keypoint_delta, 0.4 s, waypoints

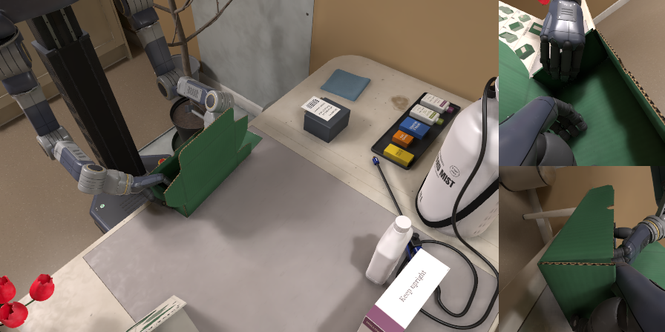R -294 943 658, 58 72 -38, 62 -9 78, 6, tips 15 37 123, 21 57 124, 5 59 125, -12 60 122, -27 61 109. L -198 951 785, 1 100 -1, 47 0 88, 48, tips 15 -15 125, 21 -77 126, 3 -77 125, -12 -79 122, -28 -80 109. Base. Camera 1719, -5 76 64, 100 6 0

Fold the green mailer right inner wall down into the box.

R500516498497496491508494505t500494500i500505500m500505500r500505500l500505500 L499508499498499502502501510t500498499i501501499m501499500r500500500l500500500 B500500500
